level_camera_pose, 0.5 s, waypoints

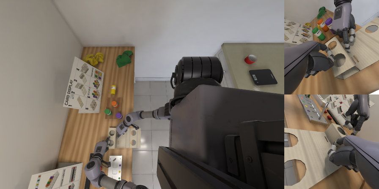R -161 974 14, -8 99 -7, -77 -10 -63, 0, tips 33 78 94, 26 110 121, 5 40 64, -11 38 59, -27 36 55. L -269 916 -93, 0 100 -1, 2 -1 -100, 0, tips 33 -78 95, 26 -106 123, 5 -40 64, -11 -37 59, -27 -36 54. Base. Camera 1854, 0 94 34, 100 0 0
R460744253492599493423490437000t500500500i500500500m500500500r500500500l500500500 L433729227500600499502499400000t500500500i500500500m500500500r500500500l500500500 B500500500

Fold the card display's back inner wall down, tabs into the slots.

R459744253492599493423490437000m500499501l500500499 L433730226500600496502496400000i500503501
